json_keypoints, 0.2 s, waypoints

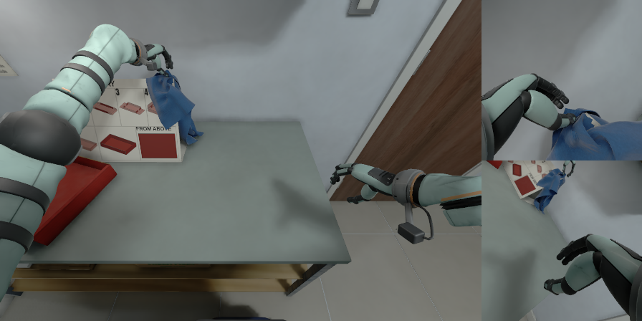R 424 -242 951, 23 12 -97, 84 48 26, 39, tips 13 14 105, 18 65 105, 4 66 105. L 827 248 1070, 44 -13 -89, -85 24 -46, 20, tips 13 -23 105, 17 -55 105, 3 -56 105. Base. Head 0 36. Camera 178 -1 1314, 68 0 -73, 0 -100 0
{"right": {"points": [396.9, -256.5, 1067.0, 399.4, -255.8, 943.5, 448.9, -227.6, 958.7], "thumb": [12.7, 13.6, 104.6], "index": [18.0, 65.0, 105.2], "middle": [3.6, 65.6, 105.1]}, "left": {"points": [774.2, 262.8, 1176.4, 810.1, 252.5, 1060.6, 844.0, 242.8, 1078.8], "thumb": [12.9, -23.2, 104.5], "index": [17.5, -55.4, 105.5], "middle": [3.4, -55.7, 105.1]}, "base": [0.0, 0.0, 0.000], "head": [0.001, 0.629]}

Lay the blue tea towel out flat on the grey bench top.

{"right": {"points": [396.9, -256.3, 1067.1, 399.3, -255.8, 943.5, 449.0, -227.4, 958.8], "thumb": [12.8, 13.5, 104.6], "middle": [3.6, 65.8, 105.0]}, "left": {"points": [774.3, 263.9, 1176.1, 810.3, 253.4, 1060.4, 843.9, 243.9, 1078.4], "thumb": [12.9, -24.7, 104.5], "index": [17.5, -53.9, 105.5], "middle": [3.4, -54.2, 105.1]}, "base": [0.0, -0.2, 0.000], "head": [0.003, 0.631]}
